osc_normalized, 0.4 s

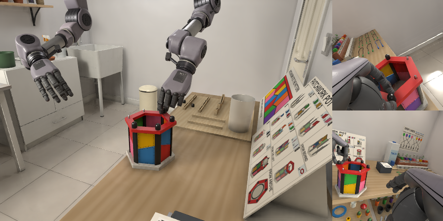R 350 12 183, -16 43 -89, 63 73 24, 96, tips 15 -12 123, 26 105 124, 5 106 125, -16 106 122, -40 102 103. L 256 338 149, 1 -21 -98, -100 0 -1, 3, tips 15 -34 124, 22 -59 125, 5 -45 64, -12 -42 57, -28 -40 52. Base. Camera 865 595 426, -85 -35 -39, -39 92 2

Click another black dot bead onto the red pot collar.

[0.000, 0.000, 0.000, 0.000, 0.000, 0.000, -1.00, 0.000, 0.000, 0.000, 0.000, 0.000, 0.000, 0.000, 0.000, 0.000, 0.000, 0.000, 0.000, 0.000, 0.000, 0.000, 0.006, 0.001, 0.024, 0.000, 0.000, 0.000, 0.91, -0.006, 0.044, 0.007, 0.006, -0.049, 0.014, 0.000, 0.000, 0.000, 0.000, 0.000, 0.000, 0.000, 0.000, 0.000, 0.000, 0.000, 0.000]
